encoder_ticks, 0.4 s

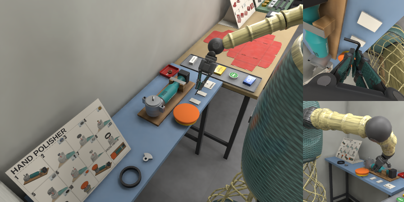R joints 59 83 93 117 112 49 97, 531 -359 100, 1 60 -80, -99 -12 -11, 5. Torso joints 805. Base. Camera 162 527 929, 44 -55 -71, -80 -59 -4
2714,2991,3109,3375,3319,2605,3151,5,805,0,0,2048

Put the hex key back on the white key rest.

2693,2991,3085,3337,3390,2590,3151,0,805,0,0,2048
